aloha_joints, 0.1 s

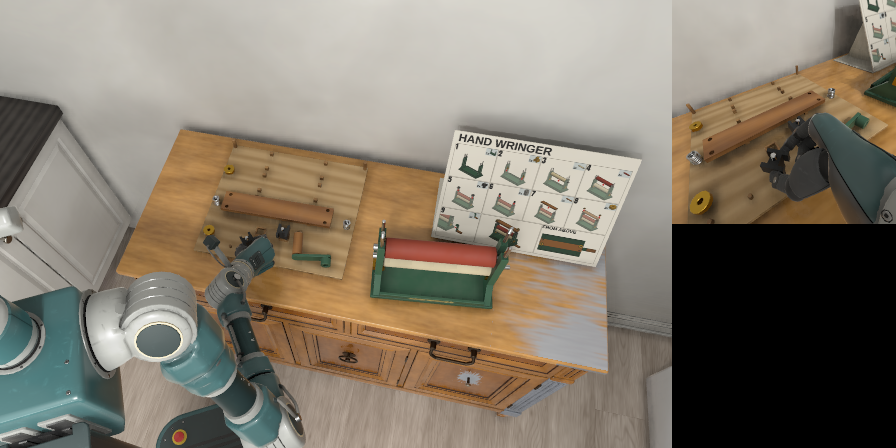R joints -30 16 0 116 -32 -48 117, 394 -293 66, 66 17 -73, 24 -97 0, 13, tips 15 27 124, 15 65 125, 7 44 65, -10 41 58, -21 41 53. Torso joints 882. Base. Camera -254 -348 1256, 47 -12 -88, -29 -96 -2
[-0.525, 0.274, 0.001, 2.021, -0.550, -0.839, 2.049, 0.13, 0.015, 0.027, 0.124, 0.015, 0.065, 0.125, 0.007, 0.044, 0.065, -0.010, 0.041, 0.058, -0.021, 0.041, 0.053, 0.882, 0.000, 0.000, 0.000]

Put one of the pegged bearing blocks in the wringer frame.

[-0.507, 0.273, 0.060, 2.125, -0.499, -1.046, 1.998, 0.00, 0.017, 0.048, 0.118, 0.018, 0.045, 0.118, 0.007, 0.044, 0.063, -0.010, 0.041, 0.057, -0.021, 0.041, 0.052, 0.882, 0.000, 0.000, 0.000]
